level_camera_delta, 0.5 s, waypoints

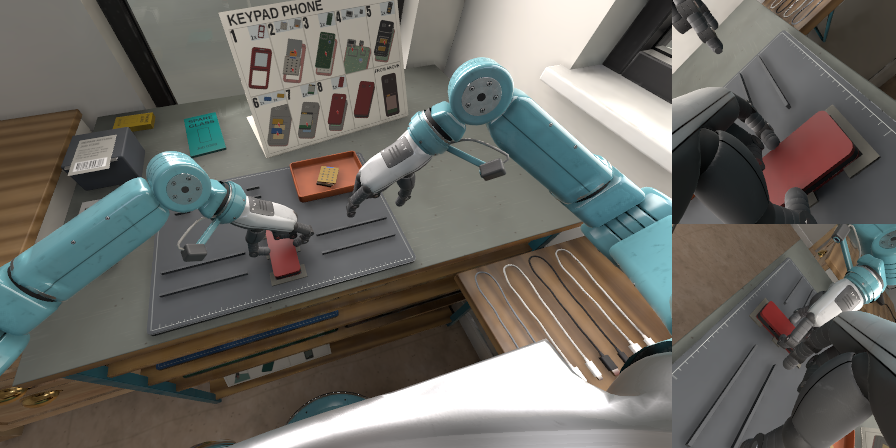R 70 380 309, -4 99 11, -96 0 -28, 51, tips 15 1 124, 15 92 125, 6 43 74. L -102 465 271, 1 100 -4, -95 0 -30, 27, tips 17 -18 107, 16 -76 107, 6 -45 64. Base. Camera 481, 0 81 58, 100 0 0

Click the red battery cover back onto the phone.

R500500500500500500499t501500500i500500500m500500500 L500500500500500500506t499504502i500496502m500500501
